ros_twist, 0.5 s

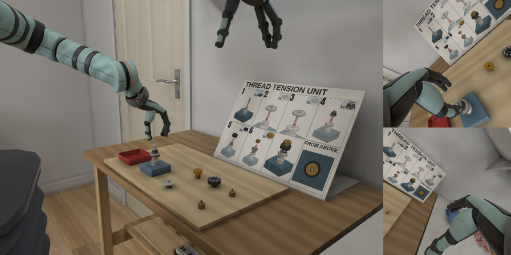R 509 38 382, 0 0 -100, 100 0 0, 81, tips 13 -10 103, 18 89 104, 3 89 105. L 435 405 131, 1 0 -100, -89 -45 -1, 41, tips 13 -12 105, 20 -66 105, 5 -66 105. Base. Camera 234 -437 367, 33 91 -24, 94 -35 -1

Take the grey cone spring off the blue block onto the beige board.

right_twist: {linear: {x: 0.001, y: -0.001, z: 0.000}, angular: {x: 0.00, y: 0.00, z: 0.00}}
right_gripper: {position: 0.081}
right_thumb: {thumb_x: 0.000, thumb_y: 0.000, thumb_z: 0.000}
right_index: {index_x: 0.000, index_y: 0.000, index_z: 0.000}
right_middle: {middle_x: 0.000, middle_y: 0.000, middle_z: 0.000}
left_twist: {linear: {x: -0.012, y: 0.017, z: -0.006}, angular: {x: 0.00, y: 0.00, z: 0.00}}
left_gripper: {position: 0.042}
left_thumb: {thumb_x: 0.000, thumb_y: 0.000, thumb_z: 0.000}
left_index: {index_x: 0.000, index_y: 0.000, index_z: 0.000}
left_middle: {middle_x: 0.000, middle_y: 0.000, middle_z: 0.000}
cmd_vel: {linear: {x: 0.000, y: 0.000}, angular: {z: 0.000}}
